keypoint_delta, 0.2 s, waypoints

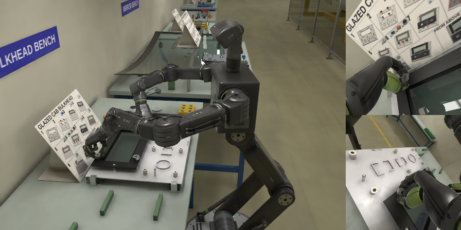R -134 766 1422, 0 100 0, 34 0 -94, 20, tips 15 28 124, 24 63 125, 7 63 125, -10 43 56, -22 42 51. L -343 763 1199, 0 100 0, 100 0 -6, 20, tips 14 -28 124, 23 -63 125, 5 -62 125, -10 -43 56, -22 -42 51. Base. Camera 846, -1 43 90, 100 1 0

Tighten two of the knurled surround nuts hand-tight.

R501500500504499487495500514t501507498i499497499m500495498r500500500l500500500 L499500499486500500514500499t498493498i499503499m500503499r500500500l501501501 B500500500
